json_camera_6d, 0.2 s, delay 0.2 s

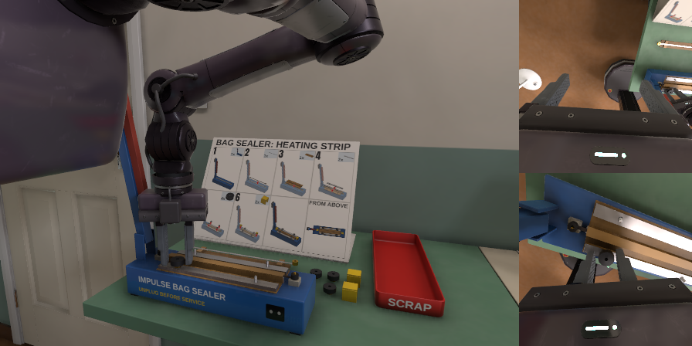R -148 150 587, 0 98 18, 100 -1 6, 32. L -388 -153 789, 0 98 18, 94 6 -33, 110. Base. Camera 341, 0 -98 -18
{"right": {"position": [-0.148, 0.150, 0.587], "rotation": [-0.063, -0.180, 0.982, 0.998, -0.010, 0.063], "gripper": 0.032}, "left": {"position": [-0.388, -0.153, 0.789], "rotation": [0.339, -0.172, 0.925, 0.941, 0.060, -0.333], "gripper": 0.110}, "base": [0.000, 0.000, 0.000]}

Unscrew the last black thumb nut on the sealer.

{"right": {"position": [-0.147, 0.150, 0.586], "rotation": [-0.073, -0.178, 0.981, 0.997, -0.012, 0.072], "gripper": 0.024}, "left": {"position": [-0.388, -0.153, 0.789], "rotation": [0.339, -0.173, 0.925, 0.941, 0.061, -0.333], "gripper": 0.110}, "base": [0.000, 0.000, 0.000]}
